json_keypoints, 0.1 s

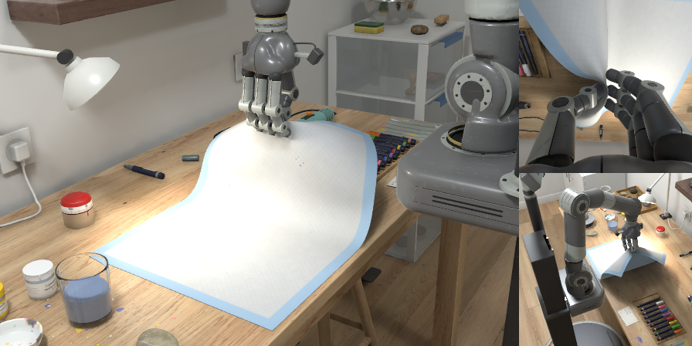R 417 140 949, 0 -1 -100, 1 100 -1, 2, tips 0 -14 176, 30 9 178, 0 10 179, -30 8 177. Camera -237 1092 1344, 54 -74 -40, -82 -58 -4
{"arm": {"points": [417.0, 140.9, 1069.3, 416.9, 129.4, 949.4, 417.1, 151.0, 949.3], "thumb": [0.0, -14.5, 175.6], "index": [30.3, 9.0, 177.9], "middle": [0.0, 10.5, 178.7], "ring": [-30.3, 8.3, 177.5]}}

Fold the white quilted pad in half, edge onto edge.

{"arm": {"points": [418.1, 173.1, 1075.2, 417.7, 163.2, 955.2, 417.9, 183.2, 955.3], "thumb": [0.0, -13.7, 175.3], "index": [30.3, 8.5, 177.1], "middle": [0.0, 8.5, 178.0], "ring": [-30.3, 8.0, 177.3]}}
